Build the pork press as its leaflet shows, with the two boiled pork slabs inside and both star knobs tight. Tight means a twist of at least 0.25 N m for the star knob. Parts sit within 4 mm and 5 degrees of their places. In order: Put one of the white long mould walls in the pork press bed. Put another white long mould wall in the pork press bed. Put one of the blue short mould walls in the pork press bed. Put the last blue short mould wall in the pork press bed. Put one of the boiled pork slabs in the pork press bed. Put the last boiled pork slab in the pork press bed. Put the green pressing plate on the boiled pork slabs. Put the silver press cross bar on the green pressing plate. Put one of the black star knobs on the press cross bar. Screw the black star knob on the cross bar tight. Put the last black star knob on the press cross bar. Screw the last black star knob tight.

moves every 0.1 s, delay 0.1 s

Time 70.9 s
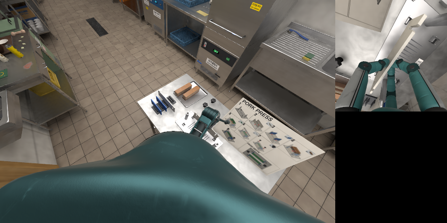C561 R565679322500600500420500440000t500487652i505503651m495503650e514642261

R500506500
R500506500
R500506500
R500506500
R499506500
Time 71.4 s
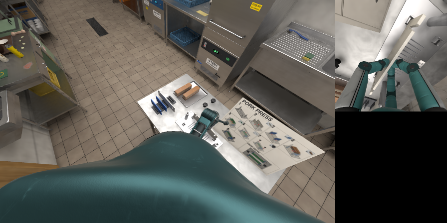C561 R565682322500600500420500440000t500487652i505503651m495503650e513642261

R499505501
hold
R499500501
hold
hold
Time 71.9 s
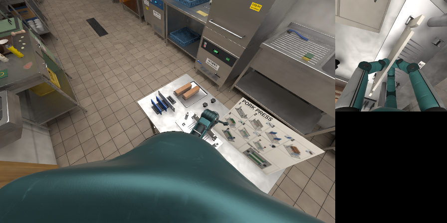C561 R565682322500600500420500440000t500487652i505503651m495503650e513643260

hold
hold
hold
R498500502
hold
hold
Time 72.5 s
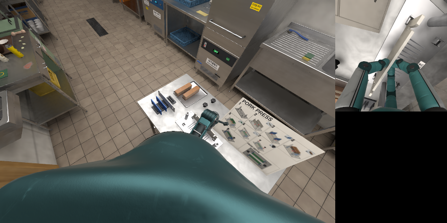C561 R565682322500600500420500440000t500487652i505503651m495503650e513643260

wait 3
R499501502
R499502502
R498502502
R498503502
R498503502499500500500
R498504502
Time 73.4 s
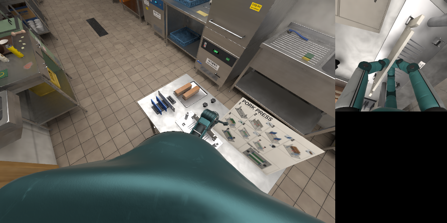C561 R565683322500600500420500440000t500487652i505503651m495503650e513643261

R498505502
Ri468482469
R498506502
hold
R500500502500500500500
R499500502
R499501502
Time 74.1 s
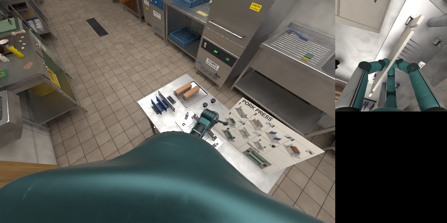C561 R566682322501600500420501440000t500487652i505503651m495503650e513643261

hold
hold
hold
hold
R498501502
hold
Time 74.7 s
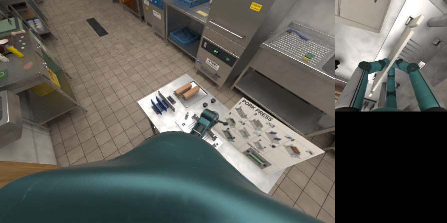C561 R565683322501600500420501440000t500487652i505503651m495503650e513643260

R498501502500500501500
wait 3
R499501501
R499502501
hold
R499503500
hold
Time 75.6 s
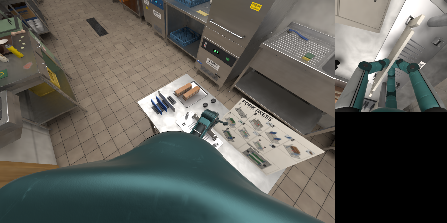C561 R566683322500600500420500440000t500487652i505503651m495503650e513643260

hold
R499504501
hold
R499504501
R499505502
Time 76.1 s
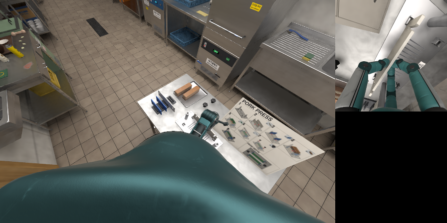C561 R566683322500600500420501440000t500487652i505503651m495503650e513643260

R499506502
R498507502
R500503501
hold
R500503500
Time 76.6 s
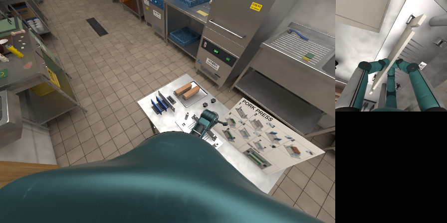C561 R565684322500600500420500440000t500487652i505503651m495503650e513643260

R500504501
hold
R499505500
R499506500
R500507500
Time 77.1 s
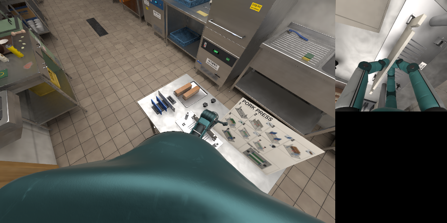C561 R566684322500600500420501440000t500487652i505503651m495503650e513643260

R500500501
hold
hold
R500501500
hold
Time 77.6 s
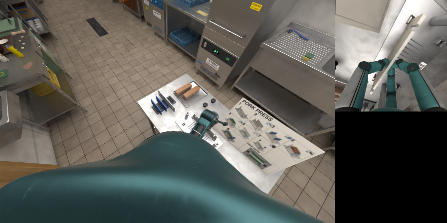C561 R565684322500600500420500440000t500487652i505503651m495503650e513643260

hold
hold
hold
hold
hold
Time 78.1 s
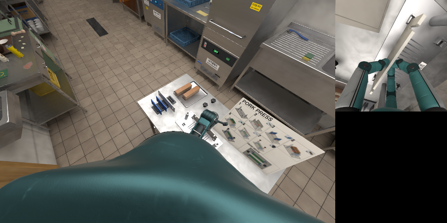C561 R565684322500600500420500440000t500487652i505503651m495503650e513643260

hold
Rt500524486i475485479m524486480
Rt500508496i491495494m509495494
Rt500499500i501500500m499500500
Rt500499500
Rt500499500i501501500m499501500
Rt500499499i501501499m498501499
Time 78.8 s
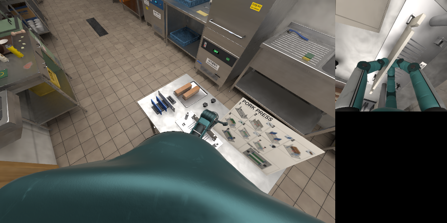C561 R565684322500600500420500440005t500484653i507504652m493504651e513643260

Rt500495499i506503500m494504500
Rt500488499i512507500m488507501
Rt500489500i513507501m488507502
Rt500495501
Rt500501500
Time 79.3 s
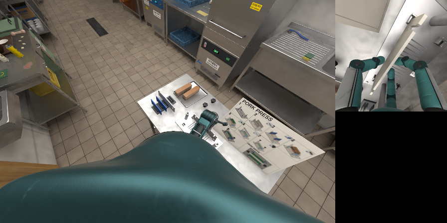C561 R565685322500600500420500440031t500473652i519511652m481511652e513643260

hold
Rt500502500
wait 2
R500492500
R500482500
R500470500
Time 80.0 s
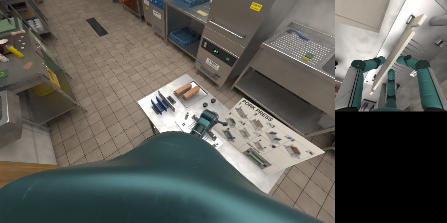C561 R565682322500600500420500440032t500476652i521512652m480512652e513642260

R499463500
R497460503
R493461506
R484470514499500501500
R475480521
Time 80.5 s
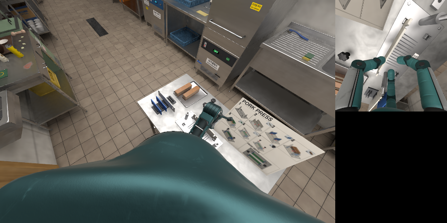C561 R563664323500600500420500440032t500476652i521512652m480512652e517640267

R470491526
R468497527
R467500527
R467499526
R467499527
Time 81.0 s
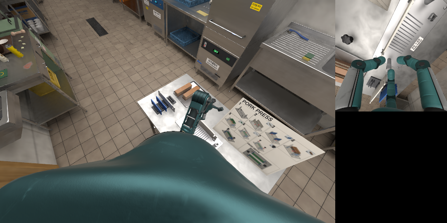C561 R548660336500600499420499440032t500476652i521512652m480512652e513638275

R467500527
R467500527
R467500527
R467500527
R468500526
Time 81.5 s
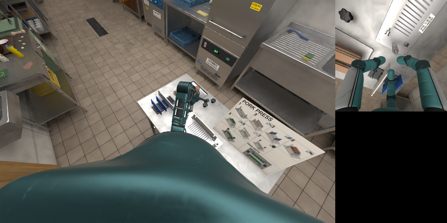C561 R531660350500600499420499440032t500476652i521512652m480512652e507635284

R469500526
R469500526
R469500526
R469500526
R468500527
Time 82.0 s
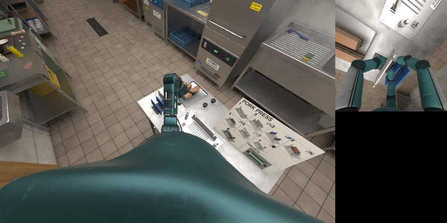C561 R515660363500600499420499440032t500476652i521512652m480512652e500629294

R468499527
R468500527
R469503525
R476515519
R485526513
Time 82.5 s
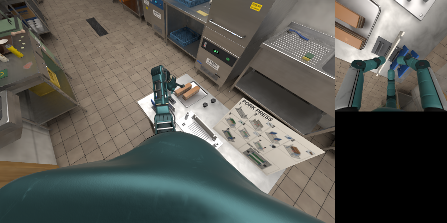C561 R499661377500600499420499440032t500476652i521512652m480512652e493620304

R493529506
R498523503
R501513500
R501505500
hold
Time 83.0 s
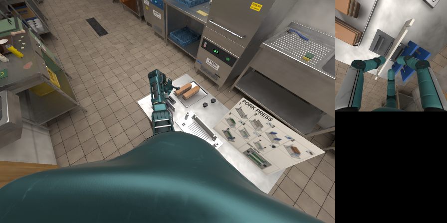C561 R496672379499600499420499440032t500476652i521512652m480512652e492620304

hold
hold
R500503500
R500507500
R500512500501500499500
R500515500
